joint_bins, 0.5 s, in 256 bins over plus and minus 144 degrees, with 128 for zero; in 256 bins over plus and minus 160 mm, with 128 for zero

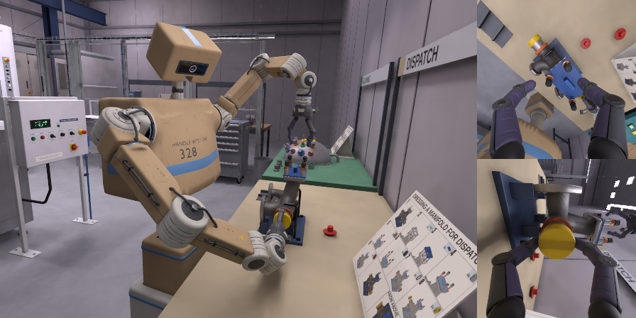R joints 52 13 -89 57 -9 51 45, 382 80 107, -13 99 1, 0 -1 100, 52, tips 0 -34 146, 0 35 146. L joints 151 30 -136 98 -77 47 -68, 374 321 351, 0 0 -100, 87 -50 0, 69, tips 0 43 146, 0 -43 146. Torso joints 562. Base. Camera 595 -820 523, -38 90 -22, 92 40 4

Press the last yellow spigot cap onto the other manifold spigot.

128 127 128 127 128 128 128 75 128 128 128 128 128 128 128 128 128 128 128 128 128 140 128 128 128 128 128 128 128 128 128 128
